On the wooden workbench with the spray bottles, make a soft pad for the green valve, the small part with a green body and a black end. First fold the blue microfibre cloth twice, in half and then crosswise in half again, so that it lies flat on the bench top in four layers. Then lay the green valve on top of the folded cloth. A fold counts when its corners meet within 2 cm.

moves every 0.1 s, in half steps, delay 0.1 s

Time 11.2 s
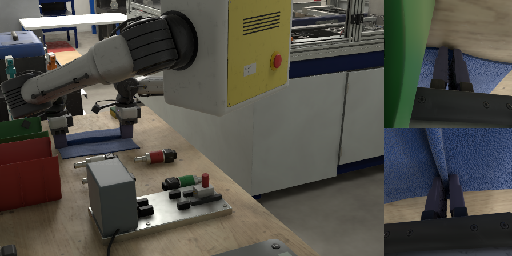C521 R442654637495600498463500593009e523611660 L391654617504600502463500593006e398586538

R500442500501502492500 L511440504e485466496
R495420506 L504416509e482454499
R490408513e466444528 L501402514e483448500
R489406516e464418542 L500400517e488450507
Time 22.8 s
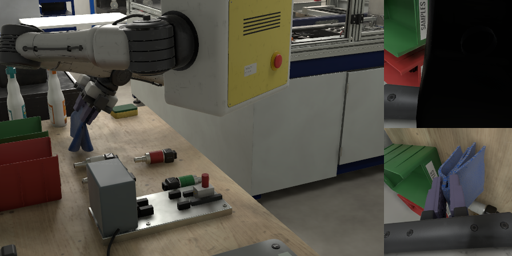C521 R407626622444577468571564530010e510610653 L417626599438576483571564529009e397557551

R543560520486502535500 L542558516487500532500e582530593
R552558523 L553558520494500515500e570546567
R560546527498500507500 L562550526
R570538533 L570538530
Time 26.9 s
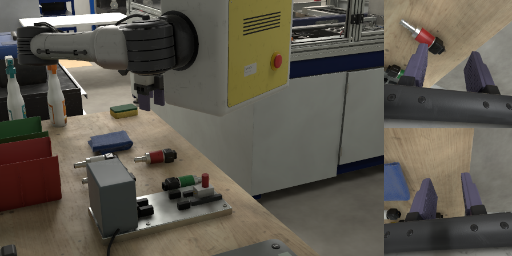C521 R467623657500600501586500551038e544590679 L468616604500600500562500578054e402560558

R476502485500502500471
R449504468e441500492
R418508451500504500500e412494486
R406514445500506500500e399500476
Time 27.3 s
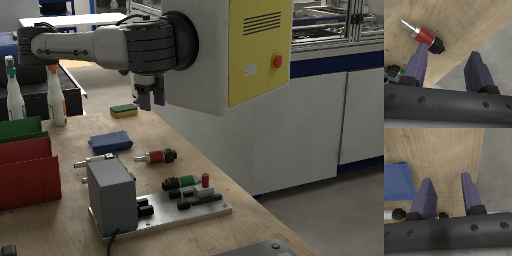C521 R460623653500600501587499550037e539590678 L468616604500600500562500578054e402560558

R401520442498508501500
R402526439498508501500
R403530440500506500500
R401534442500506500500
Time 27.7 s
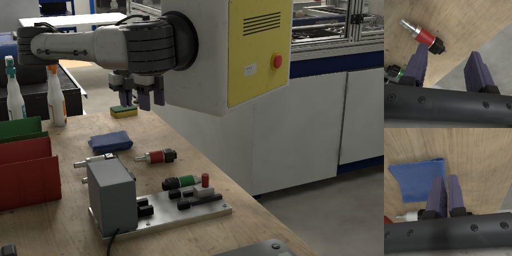C521 R440628641500600500589500545007e518592671 L468616604500600500562500578054e402560558

R402538443498506501500
R405542444500506503500
R408550444501506502500
R413552448501506502500
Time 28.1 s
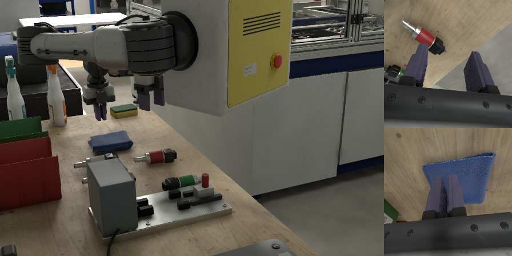C521 R420636629501600499591500542007e499594658 L468616604500600500562500578054e402560558

R432548459501506502500
R451540472
R476524488
R493510498
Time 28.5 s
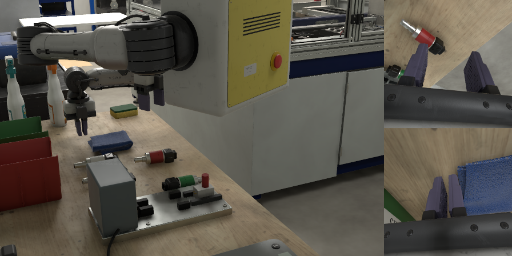C521 R407645621501600500592499539007e486595644 L468616604500600500562500578054e402560558

R500502500498500501500
hold
R500502500
R500516503
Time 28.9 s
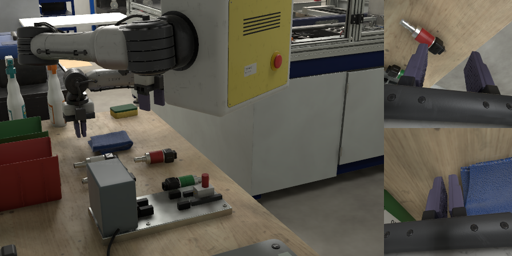C521 R407646621500600499592500539007e486595643 L468616604500600500562500578054e402560558

R500532503500502500500
R500536500
R502532499
R503524500
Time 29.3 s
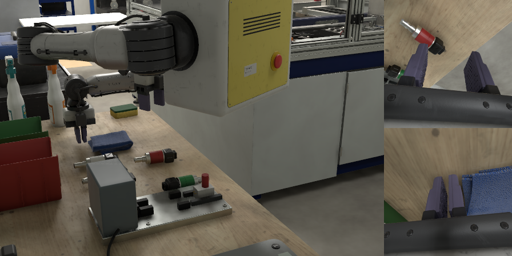C521 R407651621500600499593500538007e486597641 L468616604500600500562500578054e402560558

R504516502
R505508504
R509502506
R512500506
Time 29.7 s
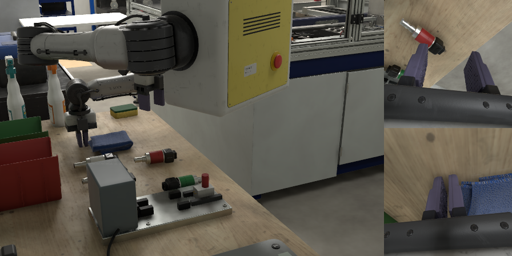C521 R408654622500600499593500538007e486598641 L468616604500600500562500578054e402560558

R511500504
R510500503
R510500503
R509500506
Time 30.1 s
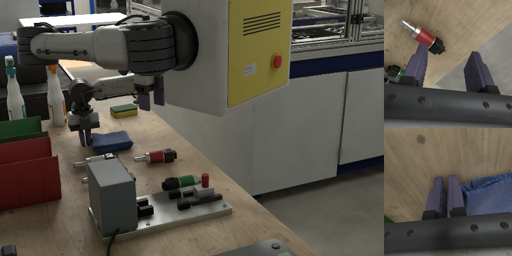C521 R410654623500600499593500538007e488599643 L468616604500600500562500578054e402560558

R508500504
hold
hold
hold
R497500500
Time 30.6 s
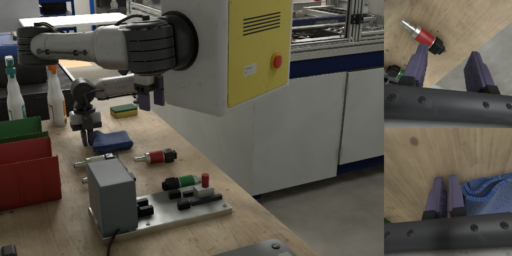C521 R411654623500600499593500538007e490599644 L468616604500600500562500578054e402560558

R495500496
R492494496
R493486498
R496468498504500495500
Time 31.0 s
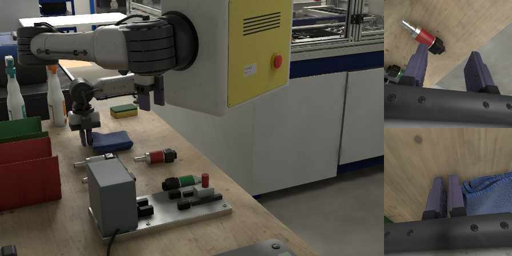C521 R410654623500600499593500538007e489599644 L468616604500600500562500578054e402560558

R499450498506500491500
R504442502506500485500
R513446508508500484500
R525466514506498488500
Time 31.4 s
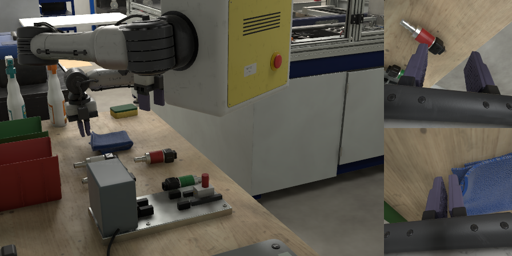C521 R411644623508600503592492538007e486595644 L468616604500600500562500578054e402560558

R533488518
R526500515
hold
hold
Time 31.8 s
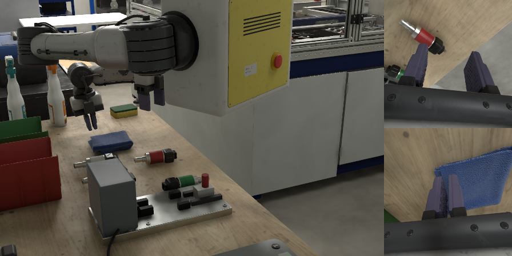C521 R416641626511599505592488538007e488593648 L469616604500600500562500578054e402560558

hold
hold
hold
R493498498497500510540
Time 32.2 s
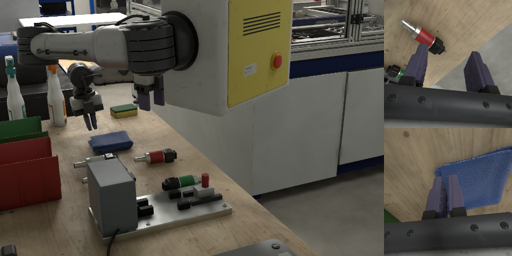C521 R416641626511599505592488538007e488593648 L468616604500600500562500578054e402560558

R485494494493500520540
R478490491486500531540
R473488490483500538540
R469488488482500543540
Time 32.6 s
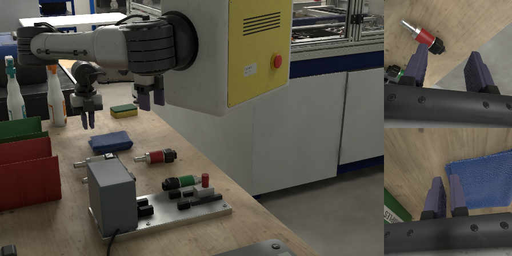C521 R412639624495600498592505539015e491594650 L468616604500600500562500578054e402560558

R468490487481500544540
R468492487481500544540
R469494488481500544540
R472496489483500540540
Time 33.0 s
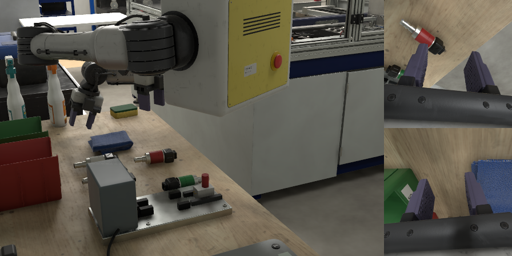C521 R405637622465592486585538536051e498600653 L468616604500600500562500578054e402560558

R477500492485502534539
R484508492489500526500
R489514496493500518500
R496516498
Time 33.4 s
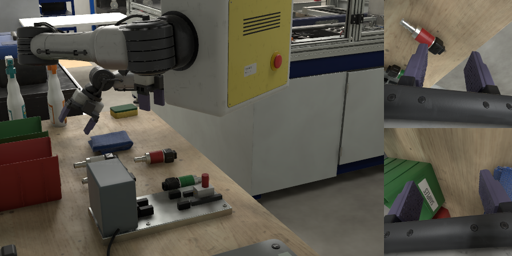C521 R401638620446581478575559531087e504606653 L468616604500600500562500578054e402560558

R498512501
R500506500
hold
hold
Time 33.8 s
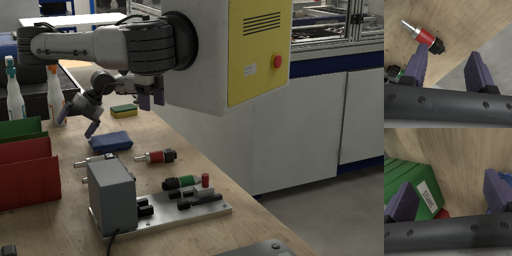C521 R401640620444580477573561530094e506608652 L468616604500600500562500578054e402560558

hold
R500510500
R501518502
R501520502
R500516500
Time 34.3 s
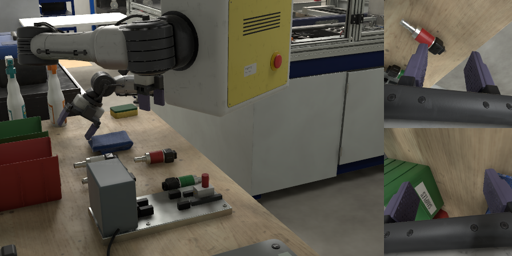C521 R401642620444580477574561530094e506609651 L468616604500600500562500578054e402560558

R500510500
R502506499
R504502502
R505502504
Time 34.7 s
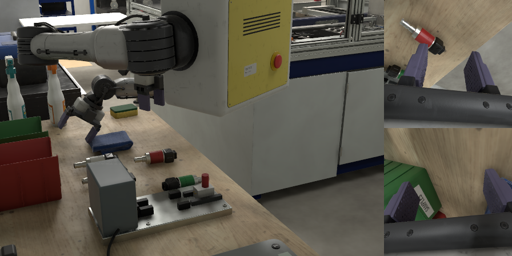C521 R401644620444580477574561530094e506609651 L468616604500600500562500578054e402560558

R508502504
R510500503
R510500503
R507500502
